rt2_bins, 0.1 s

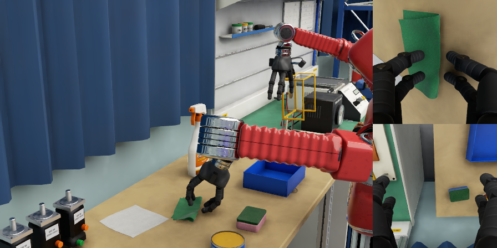R 496 -397 1127, 0 0 -100, 0 100 0, 126, tips 18 -74 147, 18 74 147, -18 74 147, -18 -74 147. L 547 162 875, 40 13 -91, -86 -29 -42, 30, tips 18 23 146, 18 -23 146, -18 -23 146, -18 23 146. Camera -95 1300 1517, 50 -82 -28, -86 -52 0

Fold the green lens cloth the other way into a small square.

0 128 128 128 128 128 128 0 128 128 128 128 128 128 128 128 128 128 128 128 126 127 131 128 128 128 192 128 128 128 128 128 128 128 128 128 128 128 128
